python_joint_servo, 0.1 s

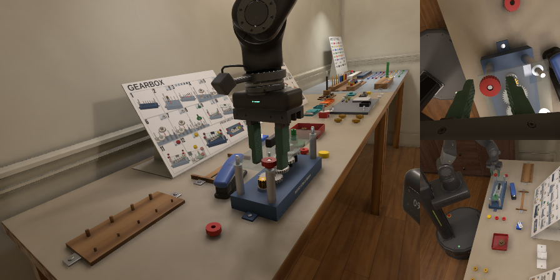R joints 6 29 112 1 39 125, 402 -103 114, 0 1 -100, 75 -67 0, 42. Torso joints 471. Base. Camera 437 336 287, 14 -95 -28, -99 -11 -12
arm.servo_j([0.113, 0.509, 1.960, 0.009, 0.673, 2.180])
arm.gripper.move(0.042)
torso.move(0.471)
base.move(0.000, 0.000, 0.000)

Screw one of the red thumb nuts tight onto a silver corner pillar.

arm.servo_j([0.113, 0.508, 1.960, 0.009, 0.674, 2.186])
arm.gripper.move(0.038)
